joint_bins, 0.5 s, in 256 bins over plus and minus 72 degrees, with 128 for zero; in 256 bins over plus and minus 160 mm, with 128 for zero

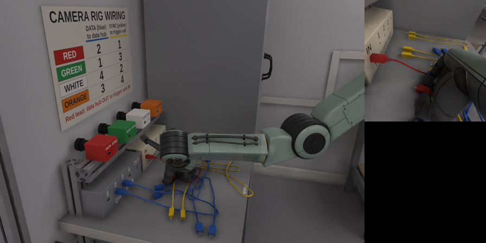R joints -42 47 48 -44 -106 134, 678 311 0, 39 -5 -92, -5 -100 3, 8, tips 22 37 128, 24 76 130, 8 52 90, -13 49 80. Torso joints 544. Camera 196 963 512, 53 -77 -36, -83 -56 0

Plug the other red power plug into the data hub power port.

128 128 128 128 128 128 1 128 132 128 129 122 128 128 128 128 128 128 128 128
